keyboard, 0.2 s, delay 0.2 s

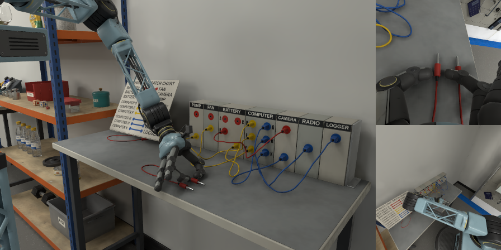R 15 401 889, 47 64 -61, -69 -16 -71, 23, tips 0 -24 157, 30 125 157, 0 22 160, -30 124 157. Base. Camera 412, 0 24 97, 100 1 0

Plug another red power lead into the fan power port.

> x14 thumb 0 2 0 middle 0 -4 0
